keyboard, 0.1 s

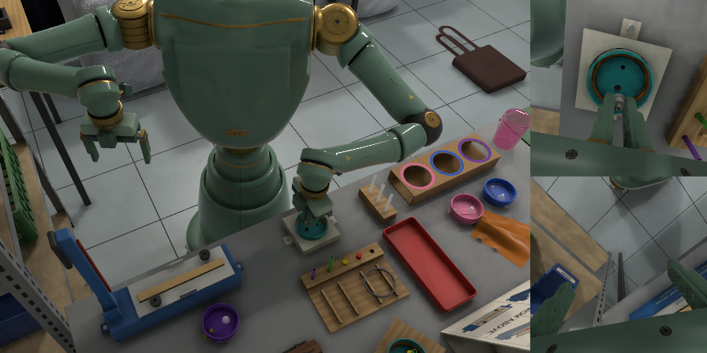R -321 824 713, 0 100 0, 100 0 -4, 110. L 120 990 655, 0 100 0, 46 0 -89, 11. Base. Camera 1058, 1 78 62, 100 -1 0

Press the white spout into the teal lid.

L> f2 x11
